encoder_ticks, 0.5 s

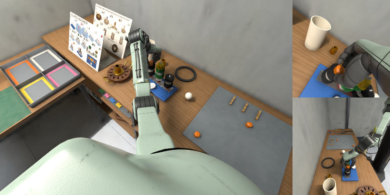R joints -49 47 69 -29 -93 46, 630 494 156, 0 -1 -100, 100 -8 0, 31, tips 19 31 147, 31 81 149, 8 80 148, -13 50 71. Torso joints 658. Base. Camera 83 48 767, 42 38 -82, 67 -74 0
1493,2587,2838,1718,994,2568,31,19,31,147,31,81,149,8,80,148,-13,50,71,658,0,0,2048

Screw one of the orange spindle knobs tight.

1586,2534,2944,2038,1085,2067,32,19,30,148,31,82,150,8,82,149,-13,49,75,658,0,0,2048
